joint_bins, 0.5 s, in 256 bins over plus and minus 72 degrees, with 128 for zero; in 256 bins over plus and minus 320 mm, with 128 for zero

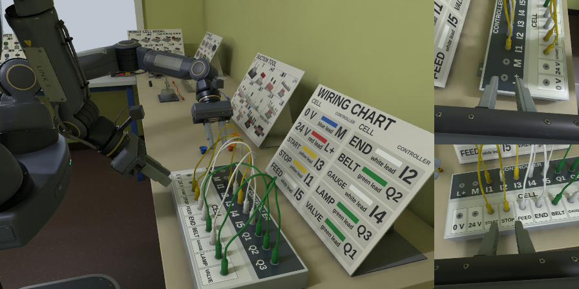R joints -18 30 -9 144 31 -42 -25, 423 -168 897, 72 -3 -70, -5 -100 -1, 26. L joints 22 76 66 72 -53 58 -50, 587 -22 895, 3 -64 -77, -100 -5 0, 26. Torso joints 506. Base. Camera 387 -801 1267, 22 88 -42, 97 -25 0

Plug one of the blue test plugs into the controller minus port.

120 116 126 131 141 135 117 59 132 123 133 129 130 134 127 61 127 128 128 128
